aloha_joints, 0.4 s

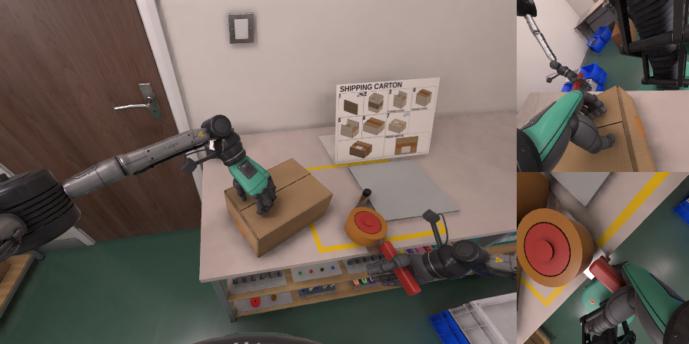R joints 59 81 -111 97 -56 28 -124, 303 -314 815, -6 89 -45, 33 -41 -85, 96, tips 16 -8 123, 21 106 124, 4 106 125, -12 106 122, -28 104 102. L joints 63 27 -74 80 -79 79 94, 428 17 954, 7 -4 -100, 64 77 1, 44, tips 15 -18 124, 21 -76 125, 4 -76 125, -12 -76 122, -27 -79 109. Torso joints 371. Base. Head 0 45. Camera 91 0 1429, 69 0 -72, 0 -100 0
[1.106, 0.470, -1.290, 1.392, -1.379, 1.380, 1.643, 0.45, 0.015, -0.018, 0.124, 0.021, -0.076, 0.125, 0.004, -0.076, 0.125, -0.012, -0.076, 0.122, -0.027, -0.079, 0.109, 1.038, 1.416, -1.936, 1.693, -0.972, 0.488, -2.161, 1.00, 0.016, -0.008, 0.123, 0.021, 0.106, 0.124, 0.004, 0.106, 0.125, -0.012, 0.106, 0.122, -0.028, 0.104, 0.102, 0.371, 0.000, 0.000, 0.000, 0.000, 0.786]

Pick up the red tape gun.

[1.102, 0.468, -1.293, 1.387, -1.381, 1.378, 1.638, 0.47, 0.015, -0.017, 0.125, 0.022, -0.077, 0.126, 0.005, -0.076, 0.125, -0.012, -0.077, 0.121, -0.027, -0.079, 0.109, 1.039, 1.413, -1.938, 1.699, -0.982, 0.484, -2.148, 1.00, 0.016, -0.008, 0.123, 0.021, 0.106, 0.124, 0.004, 0.107, 0.125, -0.012, 0.107, 0.122, -0.028, 0.104, 0.103, 0.370, 0.000, 0.000, 0.000, -0.001, 0.785]
